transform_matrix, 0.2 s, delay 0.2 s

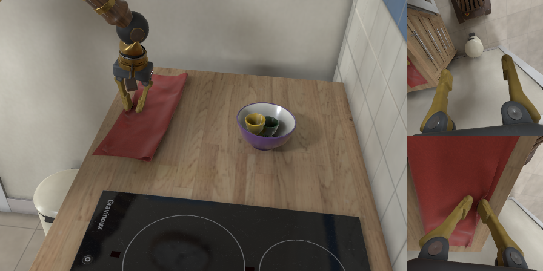R 427 -444 17, 0 6 -100, 7 100 6, 13. L 428 -40 248, 0 1 -100, 0 100 1, 100. Camera -428 -702 640, 77 7 -63, 11 -99 3
right matrix: -0.997 0.075 0.003 0.427 0.075 0.995 0.062 -0.444 0.002 0.062 -0.998 0.017; gripper: 0.013
left matrix: -1.000 0.000 -0.001 0.428 0.000 1.000 0.005 -0.040 0.001 0.005 -1.000 0.248; gripper: 0.100

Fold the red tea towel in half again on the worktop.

right matrix: -0.997 0.074 0.001 0.428 0.074 0.995 0.062 -0.446 0.003 0.062 -0.998 0.017; gripper: 0.007
left matrix: -1.000 0.000 0.000 0.428 0.000 1.000 0.004 -0.040 0.000 0.004 -1.000 0.248
